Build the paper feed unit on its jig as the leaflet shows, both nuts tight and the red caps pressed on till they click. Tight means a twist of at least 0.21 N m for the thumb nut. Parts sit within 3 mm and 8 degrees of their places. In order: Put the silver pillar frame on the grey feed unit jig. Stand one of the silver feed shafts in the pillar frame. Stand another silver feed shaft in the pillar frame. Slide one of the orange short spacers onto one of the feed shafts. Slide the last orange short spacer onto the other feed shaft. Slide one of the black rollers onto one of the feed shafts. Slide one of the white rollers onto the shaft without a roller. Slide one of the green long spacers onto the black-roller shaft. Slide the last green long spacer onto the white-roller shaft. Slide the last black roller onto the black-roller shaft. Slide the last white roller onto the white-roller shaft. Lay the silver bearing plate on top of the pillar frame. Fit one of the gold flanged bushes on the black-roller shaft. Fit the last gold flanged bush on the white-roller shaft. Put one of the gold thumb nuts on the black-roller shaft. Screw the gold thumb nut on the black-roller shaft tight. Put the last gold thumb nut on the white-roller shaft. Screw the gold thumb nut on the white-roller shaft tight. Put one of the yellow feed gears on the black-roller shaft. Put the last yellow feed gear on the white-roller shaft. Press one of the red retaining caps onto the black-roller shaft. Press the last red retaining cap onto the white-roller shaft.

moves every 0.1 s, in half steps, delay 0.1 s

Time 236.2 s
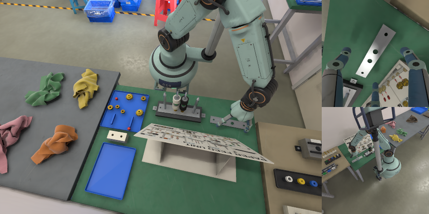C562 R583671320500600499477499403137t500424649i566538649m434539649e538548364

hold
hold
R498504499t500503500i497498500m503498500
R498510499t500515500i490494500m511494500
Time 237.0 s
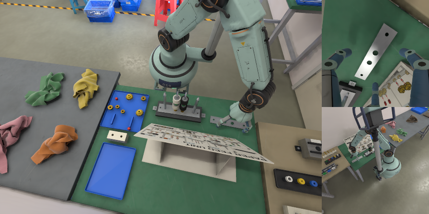C562 R583674319500600499477499403120t500432647i559534647m441534647e539549363

R502510501t500505500i490495500m510495500
R500506500t500506500i490495500m509495500
Rt500507500i490494500m510494500
Rt500508500i490494500m510494500
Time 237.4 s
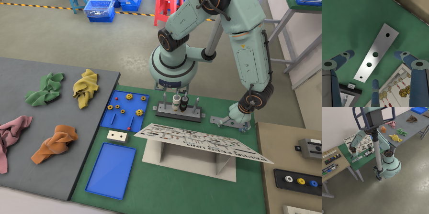C562 R583676319500600499477499403098t500439647i547528647m452528647e540550362

Rt500508499i490494496m510494497
Rt500509500i496498500m504497500
Rt500509500i496498497m504497497
Rt500510498
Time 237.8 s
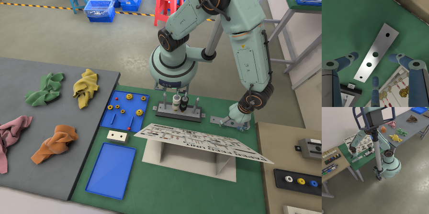C562 R583676319500600499477499403076t500449647i538522645m462522646e539550362

Rt500503499i493496497m507496497
Rt500511498i483490494m517491494
R500502500t500505499i497498499m503499499
R499514502t500503498i505503501m496503501
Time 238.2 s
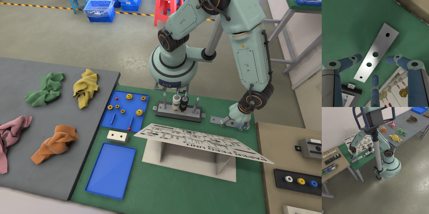C562 R583676319500600499477499403053t500459645i527516641m473516641e539550362

R497524500
R498524499t500498499
R501518498t500501496i500500497m500500497
R500512500500498500500t500502500i497498499m502498499
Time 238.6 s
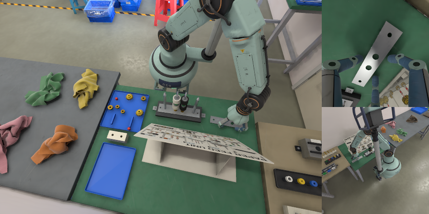C562 R583680320500600499477500403065t500459643i535520643m466520643e541552360

R500506500t500501498i497498495m503498495
R500506500t500503498i499500500m499500500
R500508500t500504498i497498499m503498499
R498510499t500505498i495497499m504498499
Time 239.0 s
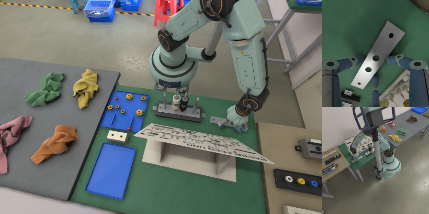C562 R583682320500600500478500402059t500462640i532519640m468519640e541553359

R497510500t500504499m505497499
hold
Rt500502499i498499499m503498499
R500508500500500500500
Ri498499499
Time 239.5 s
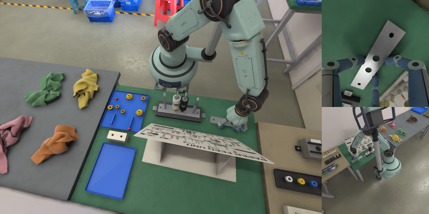C562 R583682320500600500478500402051t500465639i528517639m471517639e541553359

hold
Rt500503499i498498498m502498498
hold
R500506500
Rt500504498i499498498m502498498
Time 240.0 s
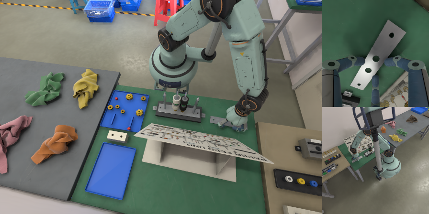C562 R583682320500600500478500402048t500466637i526516637m473516637e542554358

hold
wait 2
R500502500
R500500500
R500496500
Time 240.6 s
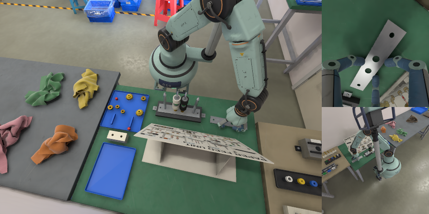C562 R583683320500600500478500402048t500466636i526516636m474516636e542554358

R500494500
R500494500t500503498i498498498m502498498
R500492500
R500490500
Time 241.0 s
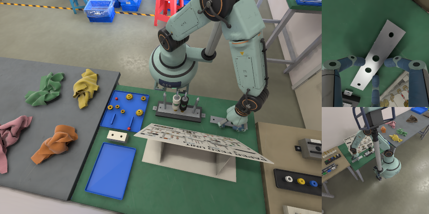C562 R582682320500600500478500402046t500467636i525516635m474516635e541553359

R501488498
R501486498t500506496i498497496m503497496
R502486501
R502492501
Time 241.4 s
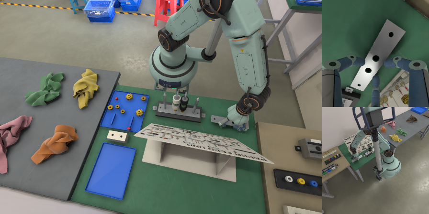C562 R583679319500600500478500402046t500466635i525516633m474517634e540552360

hold
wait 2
Ri499497500m502495498
hold
hold
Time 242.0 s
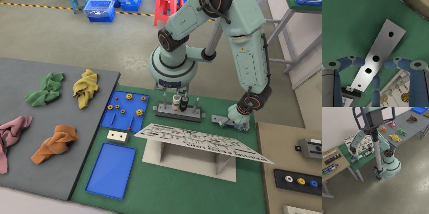C562 R583678320500600500478500402046t500466634i524516632m475517633e540552360

R498488499
R498474499
R499462502
R499458502
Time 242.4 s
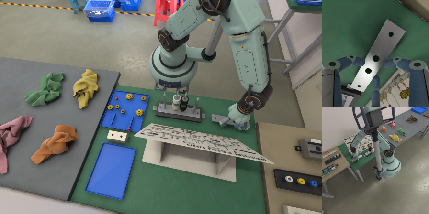C562 R583676319500600500478500402046t500466634i524516632m474517633e539550362

R499458502
R500460500
R502468501i501498499m502495498
R502476501
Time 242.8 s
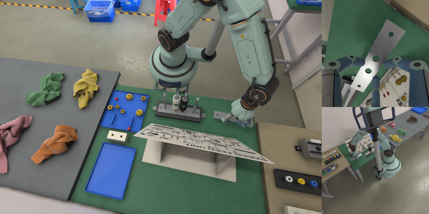C562 R582667320500600499478500402046t500466634i524516633m474517633e536546366

R500486500
hold
hold
hold
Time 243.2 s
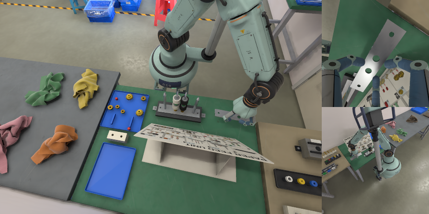C562 R583663320500600500478500402046t500466634i525516632m475517633e535545367

hold
R493482500
R483464500
R472448502501500498500
R463436503
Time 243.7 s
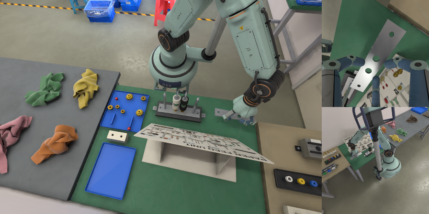C562 R581660320500600500478500402046t500466634i525516632m475517633e533544369

R455426507503498500500t500507496
R449424513
R443432518
R439442520503500500500
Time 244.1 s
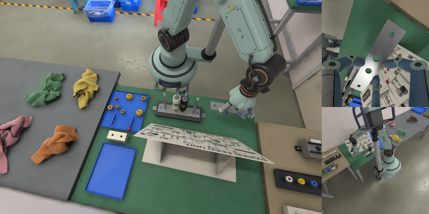C562 R572644321502600501479501402046t500466634i525517632m475517633e523537378

R430448521
R426454521503498500500
R424466524503498500500
R420476526503498500500
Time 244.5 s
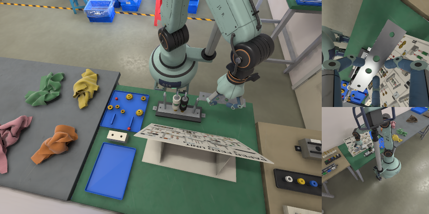C562 R557633326503600502480502402046t500466633i525517632m475517633e513533391

R418486525
R415492523503500500500
R413498519
R418506515502498501500
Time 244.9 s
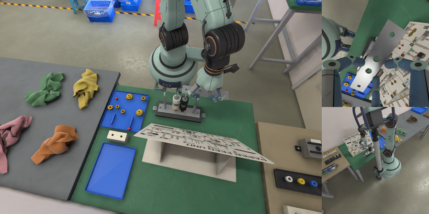C562 R539629332504600503481504402046t500466633i525517632m475517633e507530403

R427514512502498501500
R438516507
R454514506
R472510505
